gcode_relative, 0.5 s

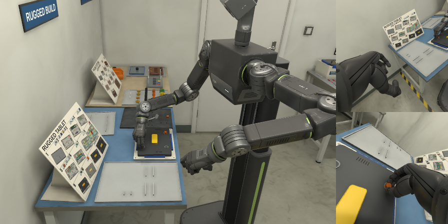R 446 -191 40, -3 7 -100, 50 86 5, 8, tips 13 29 104, 20 51 105, 5 48 105, -9 36 47, -18 35 43. L 401 374 306, -13 -28 -95, -91 42 0, 26, tips 13 -13 90, 13 -66 92, 6 -36 62, -8 -34 55, -18 -32 50. Base. Camera 729 1010 875, -30 -84 -46, -95 32 3

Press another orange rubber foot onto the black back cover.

T1 G91 G1 X0.6 Y-0.8 Z4.6 A0.0 B0.0 C0.0 S20.1
T1 M100 (thumb) -1.2 -17.2 3.7
T1 M100 (index) 1.3 13.3 1.4
T1 M100 (middle) -0.2 13.2 2.4
T1 M100 (ring) 0.3 -0.4 1.1
T1 M100 (little) -0.3 -1.0 1.1
T2 G91 G1 X0.0 Y0.0 Z0.0 A0.0 B0.0 C0.0 S25.3
